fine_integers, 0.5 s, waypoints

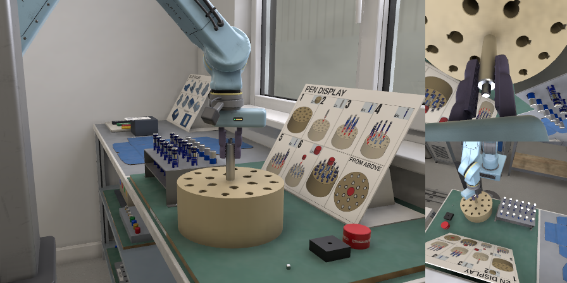R 99 -469 167, 0 0 -100, 47 88 0, 18. Camera -627 -163 350, 92 -35 -20, -36 -93 0
9913,-46926,16729,-7570,-30454,11,1751

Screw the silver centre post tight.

10031,-47184,16729,-13434,-28438,15,1518
